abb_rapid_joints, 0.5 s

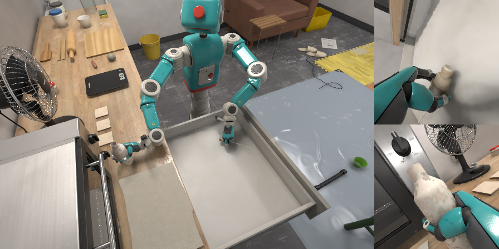R joints 91 54 -113 53 9 -80 -161, 425 -510 974, 70 -71 -5, -71 -70 7, 16, tips 13 14 79, 15 44 81, 1 35 80, -8 39 79, -18 48 72. L joints 89 11 -117 84 40 -43 56, 406 -36 782, 17 17 -97, -71 70 -1, 20, tips 10 -16 82, 15 -45 83, 4 -47 82, -6 -27 38, -14 -27 34. Torso joints 307. Camera 857 -378 1588, -61 19 -77, 37 93 -6
T_ROB_R: MoveAbsJ [91.5,54.4,-112.6,53.0,9.5,-79.6,-161.5], vmax, fine, tool0;
T_ROB_R: g_MoveTo 15.6;
T_ROB_R: Set_thumb [13.2,14.0,79.4];
T_ROB_R: Set_index [14.7,43.7,80.5];
T_ROB_R: Set_middle [1.2,35.2,79.9];
T_ROB_R: Set_ring [-8.2,39.0,79.3];
T_ROB_R: Set_little [-18.1,47.9,71.6];
T_ROB_L: MoveAbsJ [88.9,10.6,-116.7,83.8,39.6,-42.7,56.1], vmax, fine, tool0;
T_ROB_L: g_MoveTo 20.4;
T_ROB_L: Set_thumb [9.8,-15.8,81.6];
T_ROB_L: Set_index [15.2,-45.2,82.8];
T_ROB_L: Set_middle [3.9,-46.8,82.2];
T_ROB_L: Set_ring [-6.1,-26.7,38.0];
T_ROB_L: Set_little [-14.1,-26.8,33.9];
Set_torso [306.8];

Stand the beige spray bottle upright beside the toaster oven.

T_ROB_R: MoveAbsJ [89.8,53.2,-112.5,49.8,9.8,-77.6,-160.6], vmax, fine, tool0;
T_ROB_R: g_MoveTo 1.2;
T_ROB_R: Set_thumb [15.9,52.1,58.6];
T_ROB_R: Set_index [12.5,21.2,71.8];
T_ROB_R: Set_middle [2.9,27.6,76.1];
T_ROB_R: Set_ring [-7.6,35.8,78.4];
T_ROB_R: Set_little [-17.6,45.4,71.7];
T_ROB_L: MoveAbsJ [87.3,10.1,-116.9,82.0,38.6,-41.9,56.1], vmax, fine, tool0;
T_ROB_L: g_MoveTo 5.7;
T_ROB_L: Set_thumb [10.6,-26.1,79.6];
T_ROB_L: Set_index [14.7,-39.1,81.1];
T_ROB_L: Set_middle [3.4,-40.5,80.7];
T_ROB_L: Set_ring [-6.1,-26.7,38.5];
T_ROB_L: Set_little [-14.0,-26.9,33.8];
